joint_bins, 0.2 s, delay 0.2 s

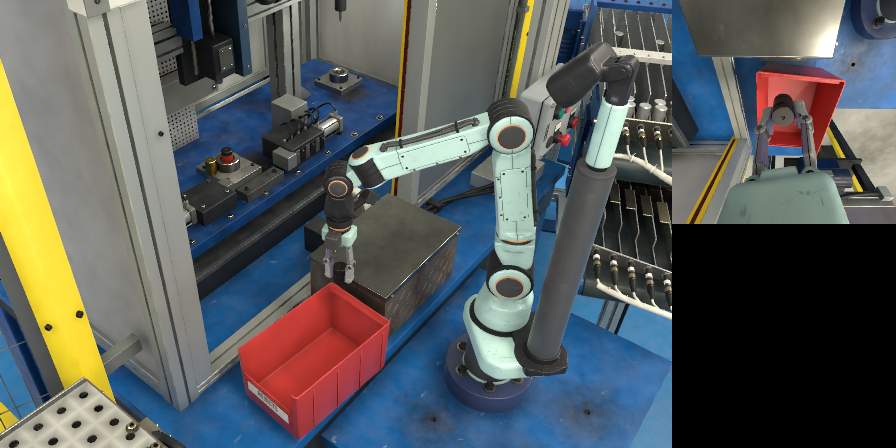R joints 19 4 9 116 2 60 -73, 292 -56 202, -1 -1 -100, -87 48 0, 25. Camera 391 811 1017, -8 -77 -63, -99 10 0

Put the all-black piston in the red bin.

111 149 133 120 139 114 114 45
